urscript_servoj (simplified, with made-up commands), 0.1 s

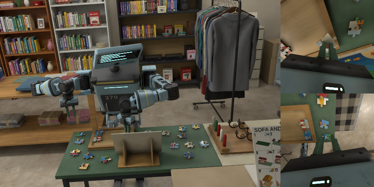R joints 132 60 -81 120 -76 103 -129, 430 -275 208, -1 1 -100, 20 -98 -1, 26. L joints 125 27 -96 108 -89 85 46, 466 82 84, 0 0 -100, 57 82 0, 11. Torso joints 331. Base. Camera 1976 233 962, -93 -3 -38, -1 100 -6
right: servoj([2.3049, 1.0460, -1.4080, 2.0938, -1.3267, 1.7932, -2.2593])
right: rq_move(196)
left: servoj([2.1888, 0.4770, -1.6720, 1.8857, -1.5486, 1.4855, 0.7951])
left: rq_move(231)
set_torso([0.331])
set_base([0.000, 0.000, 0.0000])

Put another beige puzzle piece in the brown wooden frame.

right: servoj([2.3021, 1.0462, -1.4096, 2.0948, -1.3294, 1.7907, -2.2597])
left: servoj([2.1965, 0.3785, -1.6815, 1.8480, -1.5418, 1.4644, 1.1513])
left: rq_move(255)
set_torso([0.332])
